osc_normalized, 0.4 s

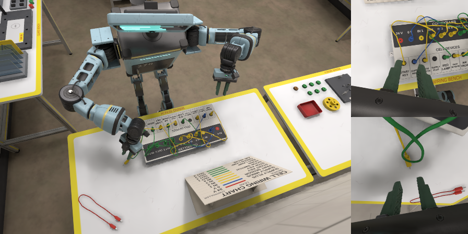R 593 -278 91, 25 -41 -88, 85 52 0, 28. L 474 266 282, 40 -15 -90, -35 -94 0, 28. Base. Camera 912 -181 1056, -42 20 -88, 31 95 7

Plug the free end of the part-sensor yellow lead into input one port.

[0.002, 0.006, -0.172, 0.015, 0.005, 0.000, 0.49, 0.000, 0.000, 0.000, 0.000, 0.000, 0.000, 0.49, 0.000, 0.000, 0.000]
